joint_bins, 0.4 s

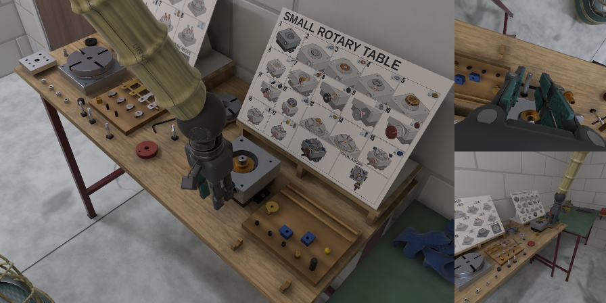R joints 147 18 -30 115 17 -22 -45, 589 -566 959, 13 -1 -99, 8 100 0, 30. Torso joints 655. Base. Camera 181 -946 1650, 53 45 -71, 65 -76 0

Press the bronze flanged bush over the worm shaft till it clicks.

134 126 125 132 127 125 128 69 128 128 128 128
